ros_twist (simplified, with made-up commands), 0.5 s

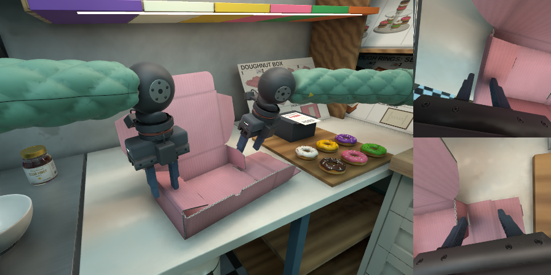R 680 -234 54, 34 8 -94, 7 -100 -6, 65. L 619 55 77, 0 -1 -100, 5 -100 1, 34. Base. Camera 246 170 354, 78 -47 -40, -53 -85 -4

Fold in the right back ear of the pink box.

right_twist: {linear: {x: 0.024, y: 0.085, z: -0.002}, angular: {x: -0.10, y: 0.00, z: -0.05}}
right_gripper: {position: 0.066}
left_twist: {linear: {x: 0.000, y: 0.000, z: 0.000}, angular: {x: 0.00, y: 0.00, z: 0.00}}
left_gripper: {position: 0.034}
cmd_vel: {linear: {x: 0.000, y: 0.000}, angular: {z: 0.000}}
